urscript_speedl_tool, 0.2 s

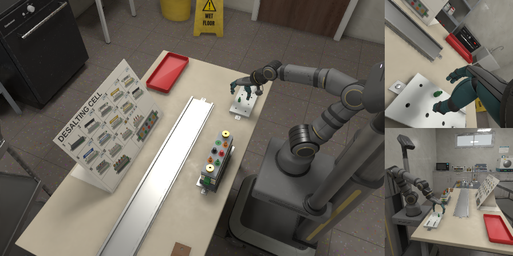R 209 972 904, 0 100 0, -83 0 55, 60, tips 13 3 105, 20 75 106, 5 78 105. Base. Camera 1033, 0 80 60, 100 0 0

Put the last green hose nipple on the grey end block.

speedl(in_tool([-0.001, 0.001, 0.027, 0.00, 0.00, 0.00]), a=5)
rq_move(122)
set_thumb([0.000, 0.042, 0.000])
set_index([-0.001, -0.044, 0.002])
set_middle([-0.001, -0.041, -0.001])
set_base([0.000, 0.000, 0.00])
